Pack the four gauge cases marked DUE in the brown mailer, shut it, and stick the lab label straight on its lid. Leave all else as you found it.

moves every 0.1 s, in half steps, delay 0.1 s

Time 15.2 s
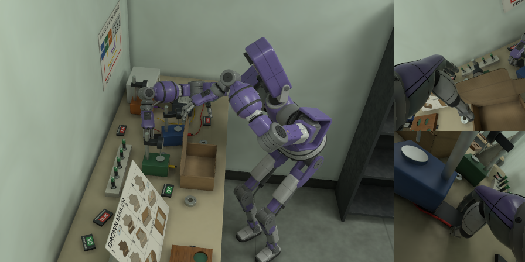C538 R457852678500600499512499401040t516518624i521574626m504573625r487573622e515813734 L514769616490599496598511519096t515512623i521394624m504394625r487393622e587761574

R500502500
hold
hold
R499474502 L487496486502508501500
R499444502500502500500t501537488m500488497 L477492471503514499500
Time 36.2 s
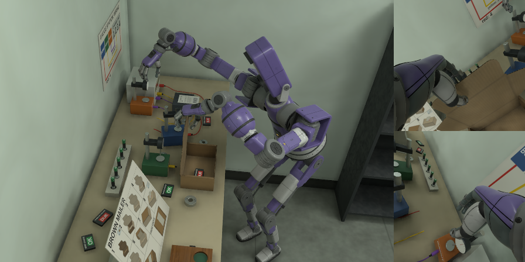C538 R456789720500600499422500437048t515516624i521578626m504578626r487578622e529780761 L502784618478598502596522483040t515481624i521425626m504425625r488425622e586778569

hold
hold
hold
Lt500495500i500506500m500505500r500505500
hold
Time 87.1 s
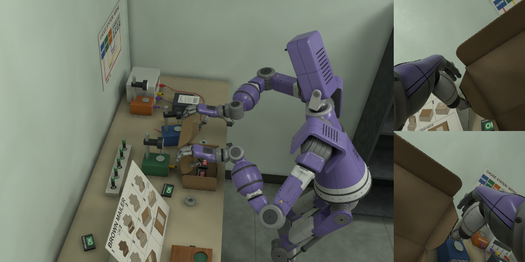C538 R508807653436576503424436510060t519510625i521584626m504584626r487585622e601778712 L503807586432573506573568497060t519491625i521416625m504416625r488415621e588817521

R489498496484502468500e484464491 L493496508511496465500t501500500
R489498496485498469500t500500499 L490498506511500465500t499500500
R489498496485496469500t499500500 L488498505511502465500
R486498497485492469500 L486498504512504463500t499500500
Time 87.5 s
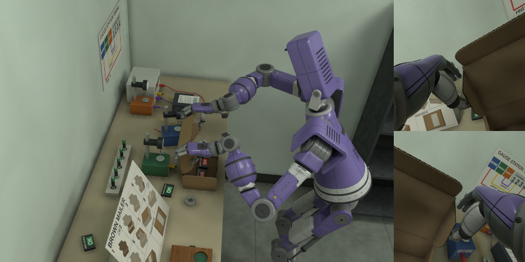C538 R506808652458590493410460518060t518509624i521584625m504584626r487585622e598771710 L502807588456589512590544504060t518491625i521416625m504416625r488415621e580815527

R488498498484490471500t499501500 L486498504511508465500t499500500
R490500494485484473500 L487498507510516469500
R493500492487478479500t500501500 L491500509510520474500
R496500491488474484500 L497500510511526481500t501500500
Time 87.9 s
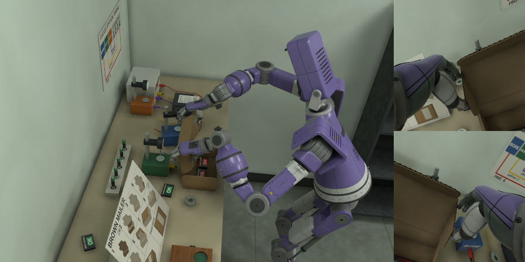C538 R505808650479596480403481511060t515510624i521584625m504584626r487585622e596767708 L501807590480596521598521498060t515491624i521416625m504416625r488415621e574811531

R500498488488470489500 L500500512511532488500
R501500487488468493500e500500500 L502502513512534491500
R503502486489468496500e500504500 L504500514511534492500
R503502486490468497500 L506500515510536494500e497490494
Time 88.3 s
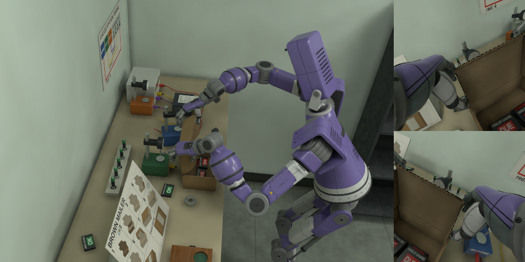C538 R505808647491595469401488490060t514509624i521584625m504584626r487585622e595767708 L501808593496595531596512476060t514491624i521416625m504416625r488415621e572809531

R502500488490470497500t503500500 L504500514509532496500
R500500491494480499500 L502500508506520497500
Lt503499500
hold
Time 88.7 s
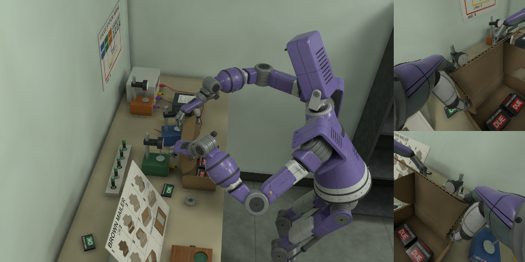C538 R506808645499593463404488473061t514509624i521584626m504584626r487585622e594769706 L502808595505593536590511459060t514491624i521416625m504416625r488415621e572807530

L502500501
R503500499498500499500 L503502502502500501500
R514506496498496503500t503501501 L515508502503504504500t503499500
R527512492498494508500 L527512501502508508500
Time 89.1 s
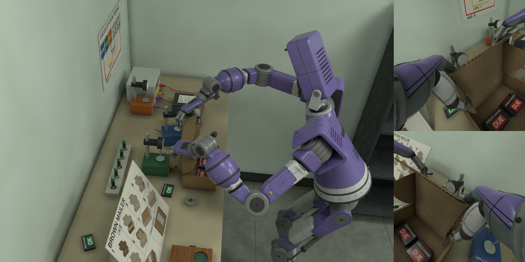C538 R506808645499593463405488473061t514509624i521584625m504584626r487585622e595769706 L503808595504593537590512458060t515491624i521416625m504416625r488415621e572807530

R534514489497494510500 L533514502504508509500
R534516489497494510500 L534514501506508510500
R535516490497492510500t503501500 L534518501506508510500
R534516492496492511500 L531520501505508512500
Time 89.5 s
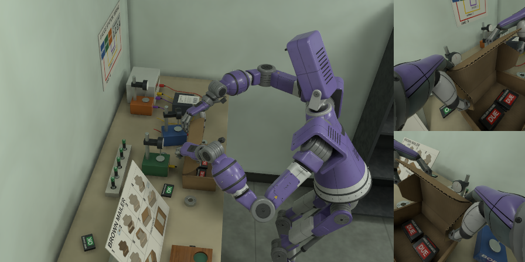C538 R513811643494592461407480468060t515509625i521584625m504584626r487585622e599772711 L510811595500592540586520453060t516490624i521415625m504416625r488415621e578811526

R531520494499494513500t501499500i500499500 L530520500504508514500
R529524493500496516500t500504500i500496500m500498500r500494500 L530522500502506517500
R527526492501498519500t499507500i500495500m500497500 L528526500501502519500
R528528495502498522500 L526526499502502522500
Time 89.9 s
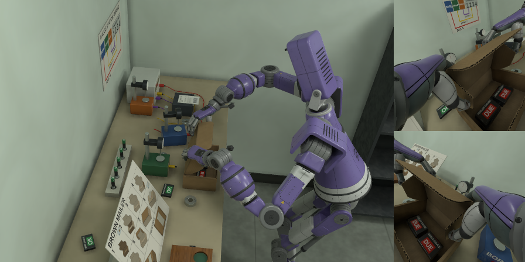C538 R519815641485590460411470465059t515510625i521584625m504584626r487582622e605776716 L516815596491590542581531450061t516491624i521415625m504416625r488415621e587816522

R529530498504498525500t501504500r500497500 L527526497502502524500t501500500i499502500
R528532500502500529500t502501500 L526528494502500529500
R528532500503500531500t502499500i500497500 L526528494503500531500t500499500
R527530501503500531500t502498500 L524526495503500531500i500503500
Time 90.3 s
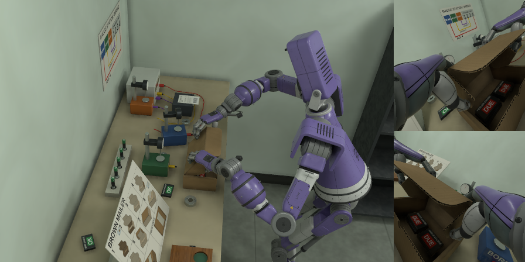C538 R524821641468586461419454464055t515513625i521584625m504582626r487578622e613784719 L521821595474586543573547450061t516491624i520415625m504416625r488415621e599821518

R515520502502500522500 L514516496501500519500
R504510500 L504508497501500507500t500499501
Rt501499500i499498500
L500502500i501502501
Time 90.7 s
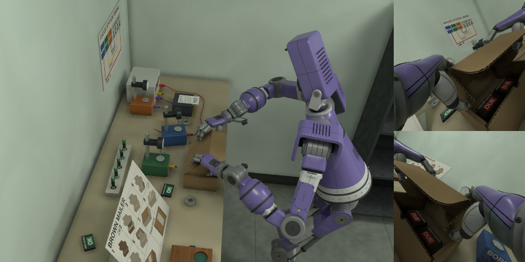C538 R526823641457582462426444463057t515510625i521584625m504582626r487577622e620794719 L523823594464582544566556450061t515492625i521416625m504416625r488415621e609824516

R499500502501502498500i500499500 Lt501498500
R501490510503504495500e498482508 Li500503500m500501500r500504500
R502476517505508491500i501500500m500501500r500501500e496470511 Lt501493499i500506499m500502500r500506500
R506462515506516485500t500499500i500502500m500502500r500502500e492468507 Lt501487499i500509499m500504500
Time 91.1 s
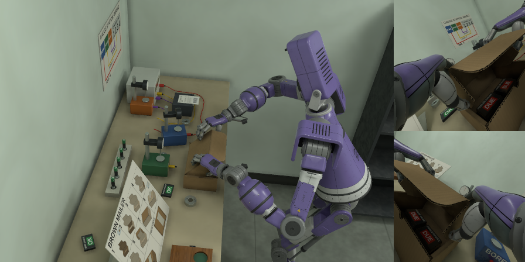C538 R527822643459584464424447464058t515509625i521583625m504582626r487577622e620793720 L523823594464582544567556451060t515491625i521416626m504416625r488418621e609824516

R512454507509522480500t500498500i500503500m500503500r500503500
R515450502511522476500t500497500i500504500m500506500r500509500 Lt501492500i500509500m500505500r500502500
R516450500510524474500t500497500r500509500 Lt501497500i500507500m500505500r500506500
R513452501510524474500m500503500 Lt501500500i500506500
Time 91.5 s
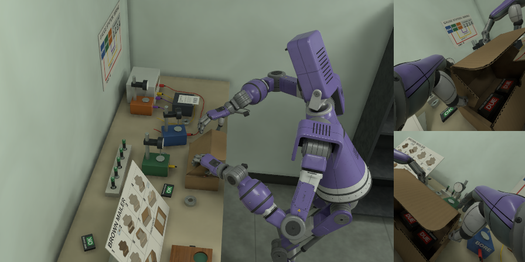C538 R530813645467591476412461473064t515507625i521587625m504586626r487584622e617786721 L523823594464582544567556450046t515481624i521420625m504421625r488422621e609824516

R513456498512524475500 Lt500501500i500505500m500501500
R510464483512524475500 Lt500502500
R508476465512524475500 Lt501502500i500504500m500499500
R503492445511522476500
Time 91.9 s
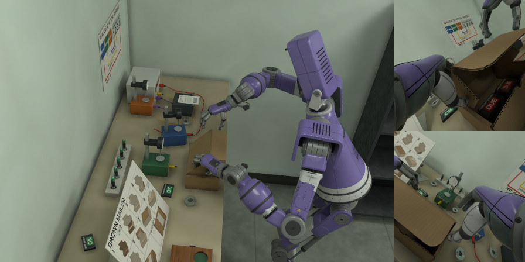C538 R533805643482597487403480488067t515506625i521588625m504588626r487588622e607778716 L523823594464582544567556451047t514483624i521420626m504423625r488427621e609824516

R501504432511522476500e421476424 Lt501502500i500503500
R500508427511522476500e424476414
R499510428511520481500e436482414
R500520447507514488500
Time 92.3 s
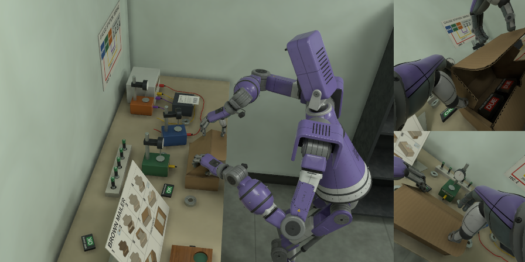C538 R534805631496600496400496502067t515506625i521588625m504588626r487588622e591773701 L523823594464582544567556450049t514485624i521420626m504423625r488427621e609824516

R499532469505508496500
R498538487503504504500 Lm500499500
R495542497503500511500
R492540502502500517500
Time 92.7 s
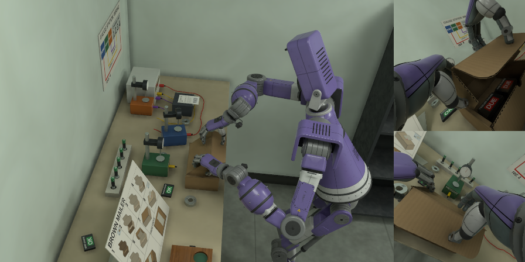C538 R534812623499600500400499509067t514505625i521588625m504588626r487588622e585775691 L523823594464582544567556450050t513487624i521421626m504422625r488427621e609824516

R490536501500500516500
R493524501500500512500 Lt502503500i500494500m500494500r500494501
Rt501502500 Lr500488500
Lt502500500i500498500m500498500r500493500
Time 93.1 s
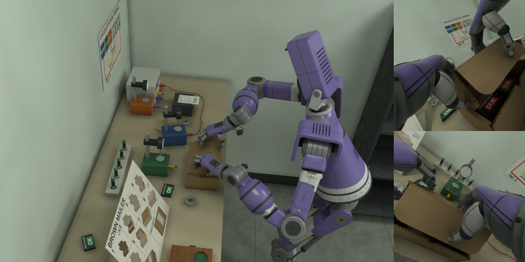C538 R532818623490599501401490509069t515504625i521588625m504588626r487588622e586779692 L523823594464582544567556450054t513488624i521419626m504419625r488423622e609824516

Lt502502500i500498499m500498500r500494500
R497502501501500503500t501500500i500497500m500497500r500497500
R492506502501500514500i500492500m500492500r500495500 Lt502503500i500498500
R488510500503500527500t500503500i500499500m500500499r500495500 L499500497
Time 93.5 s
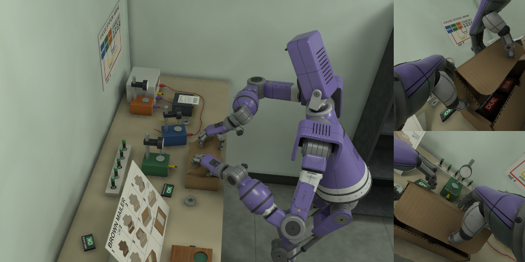C538 R531818623489599501401489509068t515504624i521587625m504587626r487588622e587780692 L523823594464582544567556450059t514490624i521417625m504416625r488416622e609824516

R493508501502500522500t500509500i500499500m500501499e504508505 L496496486t502501500
R497506501500500512500 L493490471498498499500
R502508501501500514500t500510500i499497500m500498500r500498500 L498482462497490498500t500499500
R509518500502500522500t501508500i499496500m500497500r500499500 L505472462495482497500
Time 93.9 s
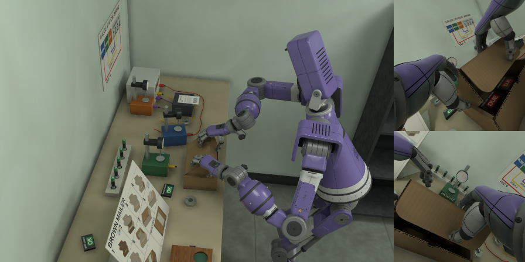C538 R529819624475597502404474509062t515508624i521584625m504586625r487583622e587781693 L522822590464583543568555451061t516492624i521416625m504416625r488415622e609822514

R512522500502500524500i500495500m500496500r500498500 L513462464493474496500t499499500
R512524500502500522500i500494500m500496500r500498500 L518454464491470495500
R512524500501500519500t500506500 L518450464491470495500
R512524500501500514500r500498500 L516452468493472496500
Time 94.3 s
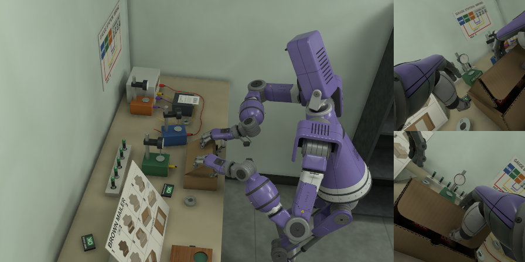C538 R531823624459591504409459508057t515511624i521582626m504583625r487582622e589786694 L525814581460586532578551462060t515491624i521416625m504416625r488415622e611823514

R513526498500500512500r500498500 L509470480495482497500
R510524499501500510500e504512497
R507518499
hold
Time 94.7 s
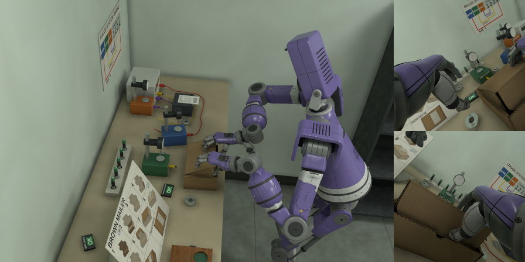C538 R533827623451587504413451508056t515512624i521582626m504583625r487581622e591790694 L527808578458587525582548469060t515491624i521416625m504416625r488415622e609822514

hold
hold
Rt500503500i500498500m500499500
Rt499500500i500499500m500499500r500501500
R503504499499500490500t500499500i500501500m500501500
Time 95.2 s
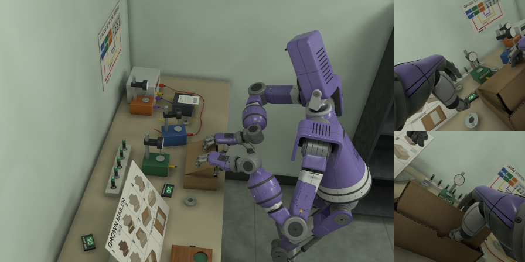C538 R533827623451587504413451508057t515511624i521582626m504583625r487581622e591790694 L527808578458587525582548469060t515491624i521416625m504416625r488415622e609822514

R510504499498500478500 L500500500500498500500
R513506498497500469500
R510504499497500464500
R508502498497500464500i500497500m500497500
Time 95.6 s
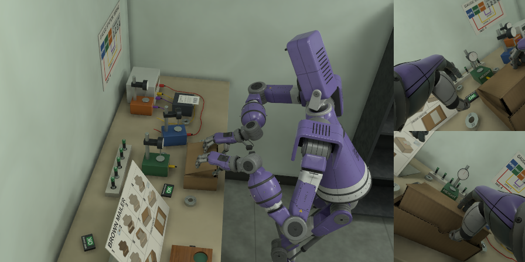C538 R535828623466594503406466509061t515510624i521585626m503586625r487583622e591789694 L526808578458587524582548470060t515491624i521416625m504416625r488415622e608822515

R508502498497500464500m500496500e490480497
R510504499496500466500i500497500m500495500
R512510500496500470500
R513518501498500476500i500499500m500495499
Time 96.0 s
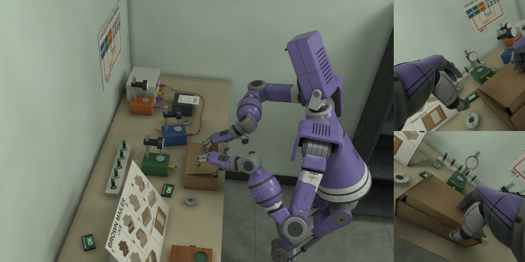C538 R538829623491600501401491509059t515510624i521583626m503586625r487582622e589786693 L527808578458587524582548470060t515491624i521416625m504416625r488415622e608822515

R512522500499500486500i500501500m500495499
R509520500499500493500
R504512500i500499500m500501500
Ri500497500
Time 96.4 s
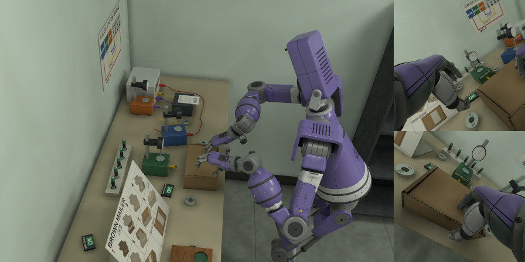C538 R541832623500600500400500509058t515510624i521585626m503581624r487582622e589787693 L527808578458587524582548470060t515491624i521416625m504416625r488415622e608822515

Rm500502501
Ri500496500
R500490500t500506500i500494500m501495501r500494500 L490504510497502494500
R499466502500500500500t500511500i500489500m501489500r500489500 L475512527495504481500
R502450529501500510500t500512500i500488500m500488500r500489500e509472528 L464518540492504470500
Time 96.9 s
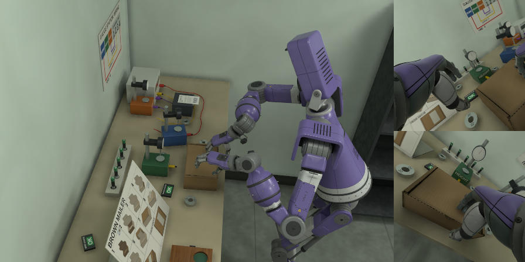C538 R541831623500600500400500509052t515513624i521581625m504580626r487579622e589787693 L525809579461589523584545468060t515491624i521416625m504416625r488415622e607822515

R512458573502500524500t500503500i500498500m500499500r500496500e541476571 L461520540492502466500
R522474608503500536500t501514497i500492499m500496499r500497500e576490602 L462518543492502466500
R525490619503500543500t500502500i500496500m500497500e601504610 L465516542491504467500
R523494627504500550500t501506499i500494499m500496499e626508607 L463516541491504467500
